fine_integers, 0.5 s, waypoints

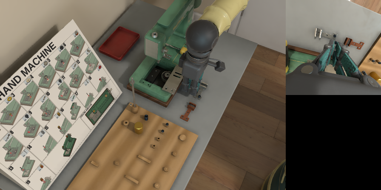R 754 3 44, 0 1 -100, 22 98 1, 8. Base. Camera 727 605 840, 17 -54 -82, -96 -29 -1
75380,255,4379,3426,31199,185,762,0,0,0

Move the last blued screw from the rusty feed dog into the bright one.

75327,-296,3333,3342,31258,88,2,-5,0,-2
